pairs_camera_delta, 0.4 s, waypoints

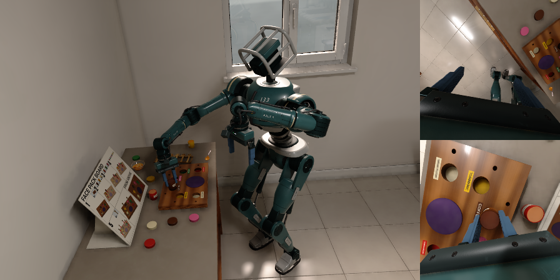R -198 215 1645, 21 94 25, -87 30 -40, 38. L 122 61 1267, 9 88 47, -57 -35 75, 110. Base. Camera 1017, -9 -88 -47

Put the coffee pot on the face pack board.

R: position x=+2 y=+2 z=+3 rotation rx=+0.4 ry=+0.2 rz=+0.5 grip=-6 | L: position x=+0 y=+0 z=+0 | base forward=+0 left=+0 turn_left=+0.0
